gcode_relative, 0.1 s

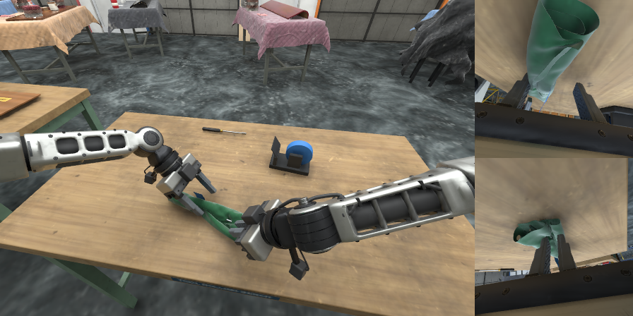R 353 14 889, 35 55 -75, -84 54 0, 13. L 439 105 876, -20 -61 -77, 95 -32 0, 66. Base. Camera 123 4 1325, 73 3 -68, 5 -100 0

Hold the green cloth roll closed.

T1 G91 G1 X0.0 Y-0.4 Z-1.4 A0.0 B0.0 C0.0 S9.8
